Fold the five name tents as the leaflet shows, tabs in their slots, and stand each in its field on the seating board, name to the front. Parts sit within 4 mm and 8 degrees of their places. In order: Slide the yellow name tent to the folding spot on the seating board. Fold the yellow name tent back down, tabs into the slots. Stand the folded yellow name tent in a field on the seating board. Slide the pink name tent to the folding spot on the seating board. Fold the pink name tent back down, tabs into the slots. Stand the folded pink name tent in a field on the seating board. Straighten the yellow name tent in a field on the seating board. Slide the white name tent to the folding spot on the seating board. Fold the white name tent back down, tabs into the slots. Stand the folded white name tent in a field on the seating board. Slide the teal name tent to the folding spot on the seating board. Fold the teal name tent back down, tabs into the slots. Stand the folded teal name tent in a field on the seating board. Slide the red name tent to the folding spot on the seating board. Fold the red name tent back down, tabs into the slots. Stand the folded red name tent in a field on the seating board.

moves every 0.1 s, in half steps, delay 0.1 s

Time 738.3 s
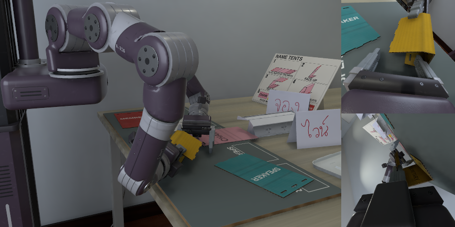C516 R508585451544510589451586514002e499515383 L520596477486551415401501517094e485513527

R493502502510500531500
R494502500510502531500
R493500502510502531500
R493500502510500531500
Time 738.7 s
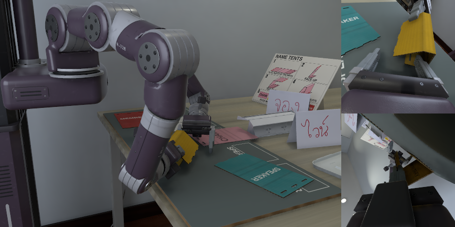C516 R507586452541514590430568521002e499513383 L520596477486551415401501517094e485513527

R493500502512500534500
R493500502512500532500
R491500501510502531500
R491498501510502531500
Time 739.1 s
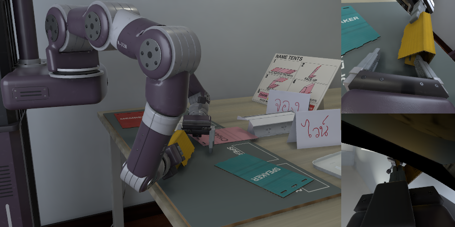C516 R506587452537517591416548525002e500512384 L520596477486551415401501517094e485513527

R491498501510500531500
R493500502510500531500
R493500502512500534500
R492498504512502534500
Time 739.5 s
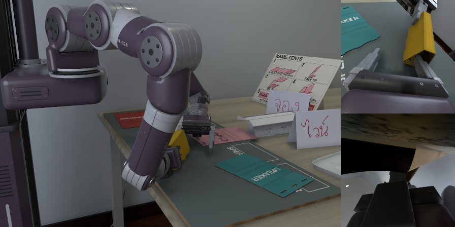C516 R504587452533519593407525528002e500511384 L520596477486551415401501517094e485513527

R492498504509502529500
R493498502509500522500
R495498502507500517500
R497496503504502512500
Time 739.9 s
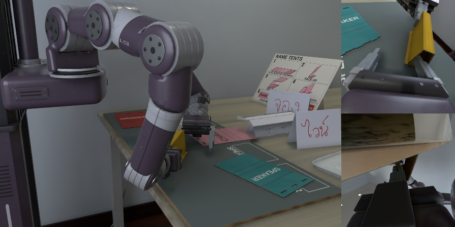C516 R503587453529520594404506529002e501511384 L520596477486551415401501517094e485513527

R497496503504502506500
hold
R499498502
R499498502502500501500
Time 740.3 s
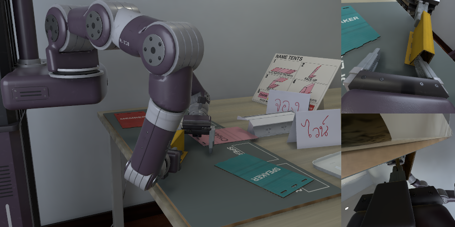C516 R503587453529520594404500529002e501510384 L520596477486551415401501517094e485513527

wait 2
R499498502
R499500502
R499502502
R499504504
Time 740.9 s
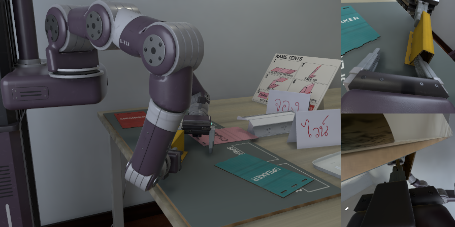C516 R503588453528520594404500529002e501511385 L520596477486551415401501517094e485513527

hold
R497502503
R497502501
R497504501
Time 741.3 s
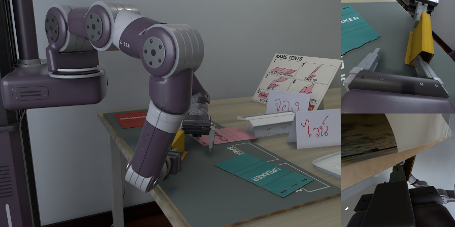C516 R503588453528520594404500529002e501511385 L520596477486551415401501517094e485513527

hold
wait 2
R497500503
R497498503
R497496503
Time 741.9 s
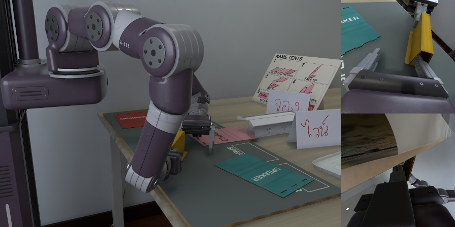C516 R503588453528520594404499529002e501511385 L520596477486551415401501517094e485513527

hold
R497494501
R499492504
hold
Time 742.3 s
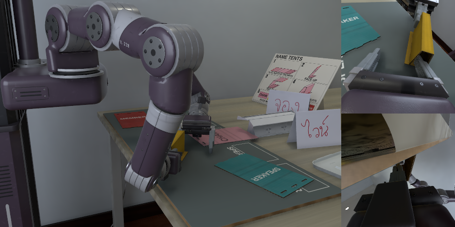C516 R503588453529520594404500529002e501511384 L520596477486551415401501517094e485513527

hold
R497496501
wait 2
R497498501
R497500501504500499514
